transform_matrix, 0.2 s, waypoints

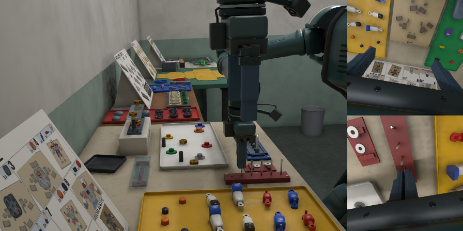R 361 0 52, 0 0 -100, -3 100 0, 3. L 426 376 305, 0 0 -100, 0 100 0, 110. Base. Camera 514 903 429, 2 -97 -26, -100 -1 -4
right matrix: -1.000 -0.029 -0.001 0.361 -0.029 1.000 0.001 0.000 0.001 0.001 -1.000 0.052; gripper: 0.003
left matrix: -1.000 -0.001 0.000 0.426 -0.001 1.000 0.000 0.376 0.000 0.000 -1.000 0.305; gripper: 0.110
base: 0.000 0.000 0.000

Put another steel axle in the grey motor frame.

right gripper: 0.000
